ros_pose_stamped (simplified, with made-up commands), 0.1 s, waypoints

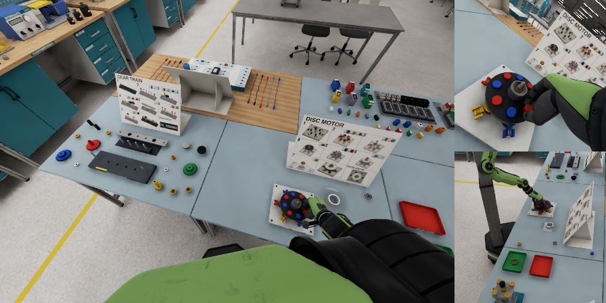R 257 -393 71, -1 1 -100, 92 -39 -1, 12, tips 15 33 124, 24 60 125, 6 60 125, -10 43 56. Base. Head -10 56. Camera 120 -13 854, 55 -10 -83, -18 -98 0
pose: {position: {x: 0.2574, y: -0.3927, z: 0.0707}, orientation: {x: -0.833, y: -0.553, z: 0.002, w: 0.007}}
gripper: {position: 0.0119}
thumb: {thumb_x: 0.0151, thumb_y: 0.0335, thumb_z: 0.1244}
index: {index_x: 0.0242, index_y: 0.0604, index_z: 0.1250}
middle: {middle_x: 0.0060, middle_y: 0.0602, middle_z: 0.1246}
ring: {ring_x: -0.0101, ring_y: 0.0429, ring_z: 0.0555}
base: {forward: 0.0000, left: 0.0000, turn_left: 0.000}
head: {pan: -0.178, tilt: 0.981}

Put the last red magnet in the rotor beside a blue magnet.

pose: {position: {x: 0.2568, y: -0.3928, z: 0.0695}, orientation: {x: -0.833, y: -0.553, z: 0.004, w: 0.009}}
gripper: {position: 0.0000}
thumb: {thumb_x: 0.0166, thumb_y: 0.0457, thumb_z: 0.1210}
index: {index_x: 0.0227, index_y: 0.0531, index_z: 0.1225}
middle: {middle_x: 0.0062, middle_y: 0.0556, middle_z: 0.1230}
ring: {ring_x: -0.0100, ring_y: 0.0421, ring_z: 0.0564}
base: {forward: 0.0000, left: 0.0000, turn_left: 0.001}
